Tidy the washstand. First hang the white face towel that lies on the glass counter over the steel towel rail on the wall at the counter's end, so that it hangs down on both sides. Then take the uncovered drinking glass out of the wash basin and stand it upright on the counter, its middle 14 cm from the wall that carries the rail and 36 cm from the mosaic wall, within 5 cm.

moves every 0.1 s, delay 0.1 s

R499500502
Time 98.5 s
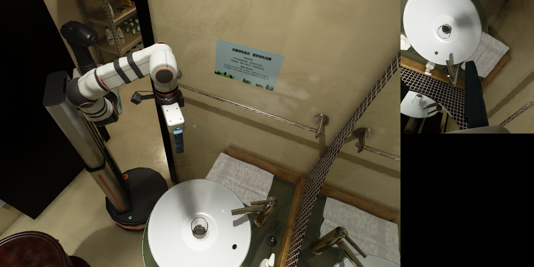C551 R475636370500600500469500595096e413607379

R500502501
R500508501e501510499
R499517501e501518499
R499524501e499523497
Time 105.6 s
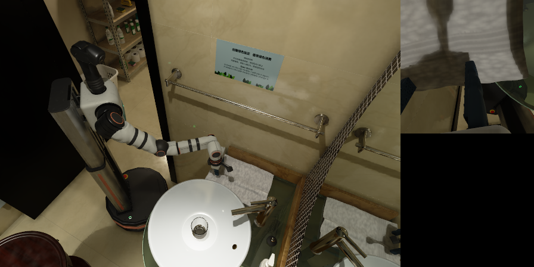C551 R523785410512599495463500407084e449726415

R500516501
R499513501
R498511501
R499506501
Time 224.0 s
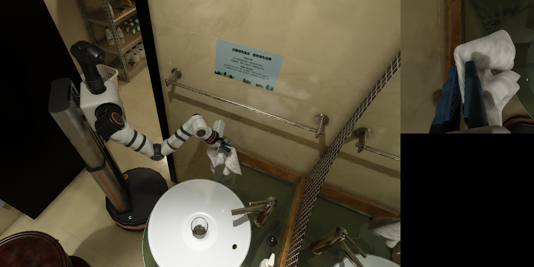C551 R535730414568574501483517403009e444730411

R502499499492489499500
R501499500494492499500
R499499500497495500500
hold
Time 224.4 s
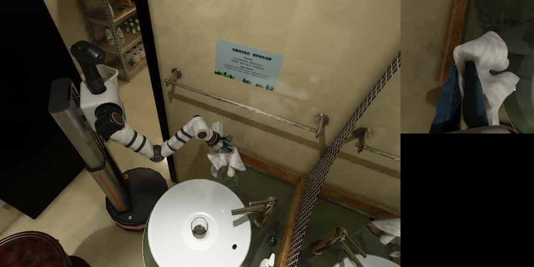C551 R536730414568573503495508400009e444730409

hold
hold
hold
hold
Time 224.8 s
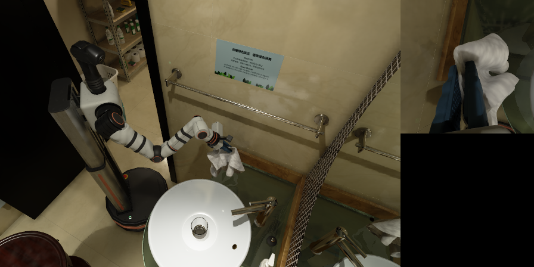C551 R536730413568574503495508400009e444730409

hold
hold
hold
hold
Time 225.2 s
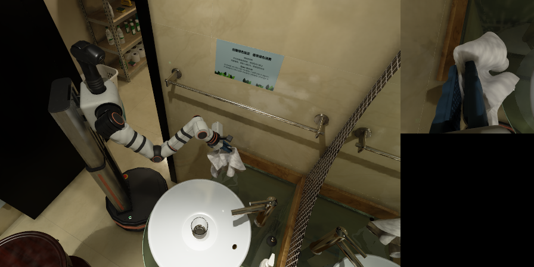C551 R536730413568574503495509400009e445730409

hold
hold
hold
hold
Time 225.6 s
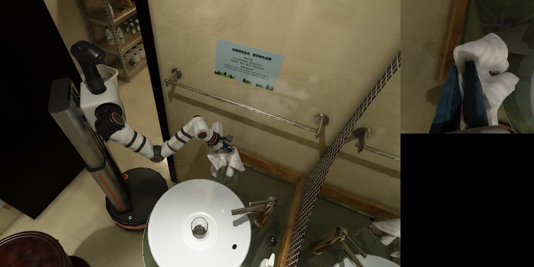C551 R536730413568574503495509400009e445730409

hold
hold
hold
hold
hold
